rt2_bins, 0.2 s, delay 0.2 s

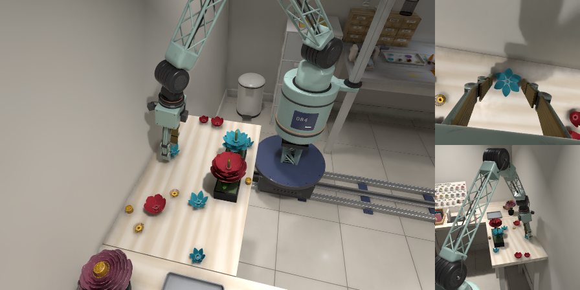R 597 -577 39, 1 -16 -99, -100 -2 0, 87. Base. Camera 1278 -208 788, -69 -17 -70, -23 97 0

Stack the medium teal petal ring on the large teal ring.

0 128 129 128 128 128 128 139 128 128 128
